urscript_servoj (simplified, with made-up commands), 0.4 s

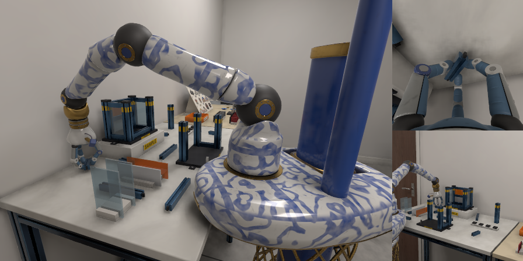R joints 10 60 -31 71 27 53 -50, 582 -295 24, 1 -12 -99, 99 13 0, 26, tips 0 -18 146, 19 12 146, -19 13 146. Torso joints 594. Base. Camera 324 466 355, -20 -94 -28, -98 21 1
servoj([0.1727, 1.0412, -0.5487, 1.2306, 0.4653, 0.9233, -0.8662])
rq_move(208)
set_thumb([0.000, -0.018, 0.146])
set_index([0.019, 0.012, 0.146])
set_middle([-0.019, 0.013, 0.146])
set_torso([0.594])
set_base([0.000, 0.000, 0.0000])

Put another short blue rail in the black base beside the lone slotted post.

servoj([0.1012, 0.8780, -0.5620, 1.3728, 0.4118, 0.9329, -0.8996])
rq_move(235)
set_thumb([0.000, -0.005, 0.140])
set_index([0.017, 0.003, 0.143])
set_middle([-0.016, 0.004, 0.143])
set_base([0.000, 0.000, 0.0001])
